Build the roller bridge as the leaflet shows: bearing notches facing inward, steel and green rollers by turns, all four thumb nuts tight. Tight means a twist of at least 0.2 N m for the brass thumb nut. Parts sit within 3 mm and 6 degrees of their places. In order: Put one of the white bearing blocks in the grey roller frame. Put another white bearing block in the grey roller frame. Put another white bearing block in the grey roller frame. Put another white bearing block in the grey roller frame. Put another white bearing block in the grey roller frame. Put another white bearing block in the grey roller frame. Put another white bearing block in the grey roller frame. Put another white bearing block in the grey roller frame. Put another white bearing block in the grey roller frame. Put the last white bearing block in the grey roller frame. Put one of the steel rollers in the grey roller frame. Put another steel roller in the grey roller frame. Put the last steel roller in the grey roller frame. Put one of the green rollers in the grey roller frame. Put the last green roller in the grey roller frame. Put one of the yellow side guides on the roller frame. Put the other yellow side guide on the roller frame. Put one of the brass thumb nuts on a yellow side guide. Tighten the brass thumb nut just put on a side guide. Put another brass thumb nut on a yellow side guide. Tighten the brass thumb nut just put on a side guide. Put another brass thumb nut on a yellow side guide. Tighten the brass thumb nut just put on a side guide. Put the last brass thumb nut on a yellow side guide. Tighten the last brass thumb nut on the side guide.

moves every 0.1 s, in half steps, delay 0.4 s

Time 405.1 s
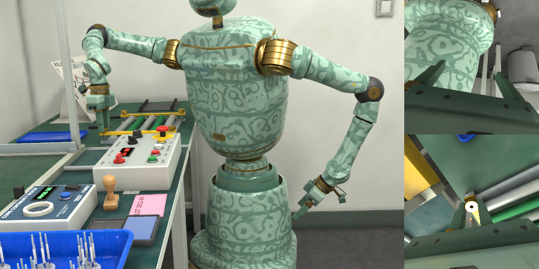C515 R409590617500600500533500595025e396511684 L577673614441577525462501407110e632562599

R500500500500386500500
R500500500500386500500
R500500500500386500500
R500500500500384500500
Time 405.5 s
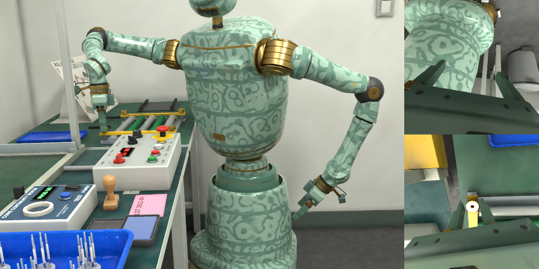C515 R409590617500600500477500597032e395515685 L577673614441577525462501407110e632562599

R500500500500386500500
R502500501500386500500e497516508
R501498503500386500500
R500498500500386500500
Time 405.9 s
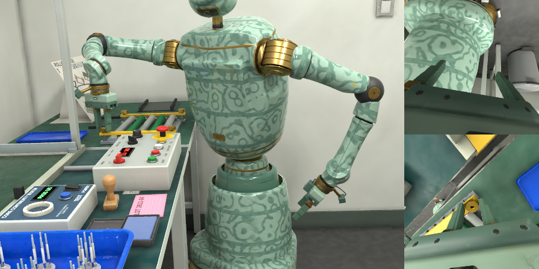C515 R408590617500600500410500544032e394520686 L577673614441577525462501407110e632562599

R500500500500386500500
R500500500500386500500
R502500501500386500500e498514506
R502500501498386499500
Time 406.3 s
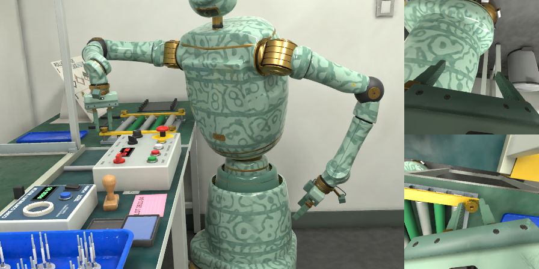C515 R408590617500600500409500459032e394524687 L577673614441577525462501407110e632562599

R499500502499386502500
R499500502499386502500
R500500500500390500500
R500500500500412500500
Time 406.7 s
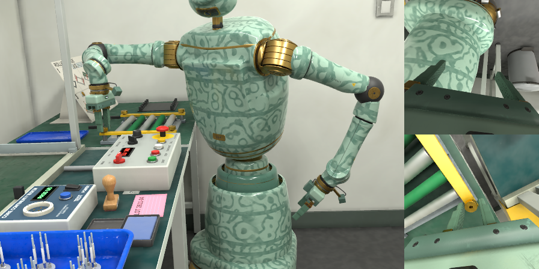C515 R408590616500600500474500404032e394528687 L577673614441577525462501407110e632562599

R502500501500444500486
R502498501500492500500
R500498500500536500500
R501498498500576500500e500480500
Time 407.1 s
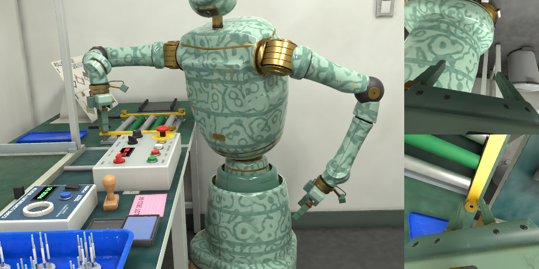C515 R408590616500600500556500417032e394533688 L577673614441577525462501407110e632562599

R501498498500604500500
R501498498500614500500
R501498498500614500500
R501498498500614500500
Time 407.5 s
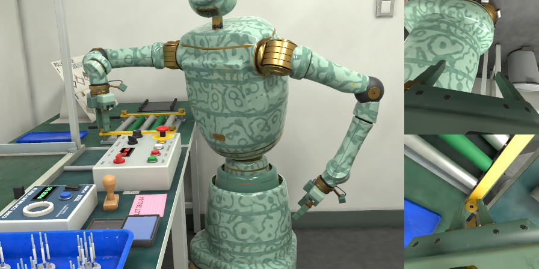C515 R408590616500600500565500424026e394534688 L577673614441577525462501407110e632562599

R501498498500614500500
R501500498500614500500
R501500498500614500500
R501500498500616500500e502476494
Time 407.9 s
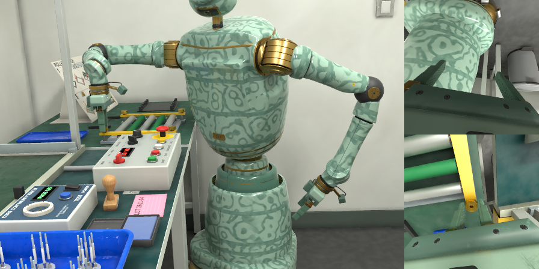C515 R408590616500600500488500401026e394529687 L577673614441577525462501407110e632562599

R501500498500616500500
R501500498500614500500
R501500498498614499500
R501500498498616499500
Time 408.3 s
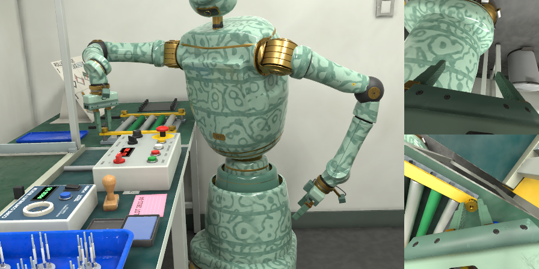C515 R408590617500600500416500446026e394526687 L577673614441577525462501407110e632562599

R501498498500614500500
R501498498500614500500
R501498498500614500500e504474493
R501498498500614500500
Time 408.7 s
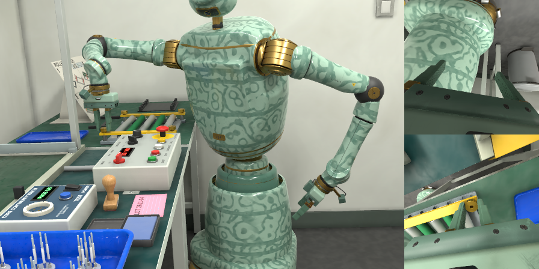C515 R408590618500600500405500530026e394521686 L577673614441577525462501407110e632562599

R501498498500610500500
R501498498500588500500
R501498498500562500500
R501498498500532500500
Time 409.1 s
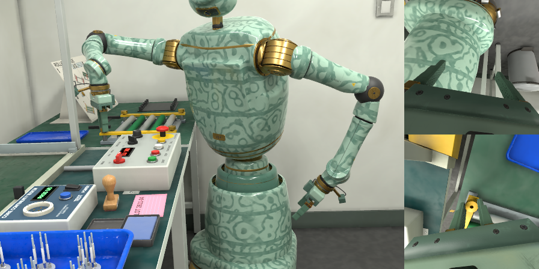C515 R409590618500600500463500593025e395516685 L577673614441577525462501407110e632562599

hold
hold
R501498498497482501515
R501498498497456501507
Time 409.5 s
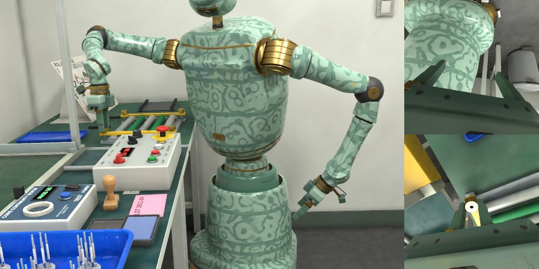C515 R409590617500600500528500596026e396512684 L577673614441577525462501407110e632562599

R500500500500426500500
R500500500500402500500
R500500500500392500500
R501498503500392500500
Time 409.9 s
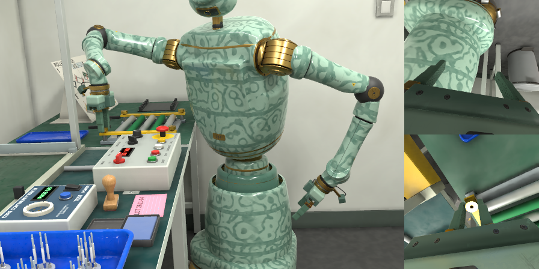C515 R409590617500600500527500596039e396512684 L577673614441577525462501407110e632562599

R501498503500394500500e498514503
R500500500500392500500
R500500500500392500500
R500498500499396502500
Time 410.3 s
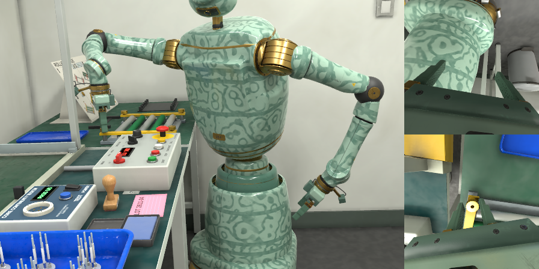C515 R409590617500600500459500591032e395517685 L577673614441577525462501407110e632562599

R502498501499418502500
R500500500500446500482
R500500500500486500500
R502500501500526500500
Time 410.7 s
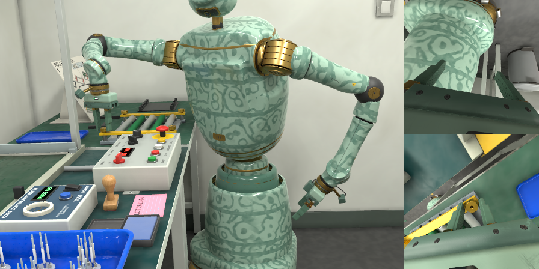C515 R408590617501600500405501532032e394521686 L577673613441577525462501407110e632562599

R500500500500560500500
R500500500500582500500
R500500500500590500500e503476495
R502500501500588500500
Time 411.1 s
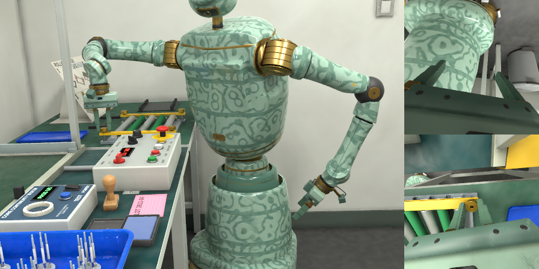C515 R408590617500600499400500491026e394523687 L577673614441577525462501407110e632562599

R502500501501570498500
R502500501501548498500
R500500500500526500500
hold
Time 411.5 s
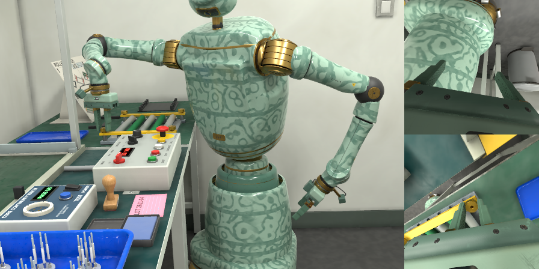C515 R408590617500600499410500545026e394520686 L577673614441577525462501407110e632562599

hold
R502498501500514500500
R502498501500530500500
R501498498500548500500
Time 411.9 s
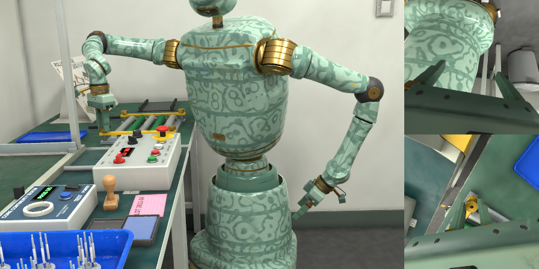C515 R408590618500600500434500575026e395518686 L577673614441577525462501407110e632562599

R501500498500562500500
R501500498498556499500
R500500500498540499500
R500498500500522500500
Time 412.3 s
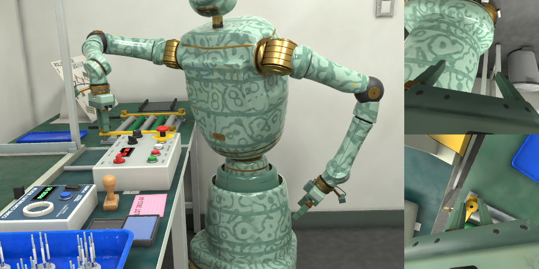C515 R409590618500600500443500582026e395517686 L577673614441577525462501407110e632562599

hold
hold
R501498498500510500500
R501498498500520500500
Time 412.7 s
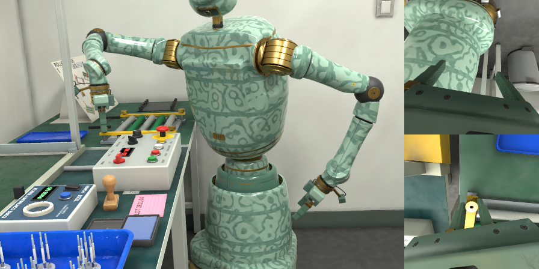C515 R409590618500600500477500597026e395515685 L577673614441577525462501407110e632562599

R503498499500524500500
R503500499500522500500
R501500498498514499500
hold
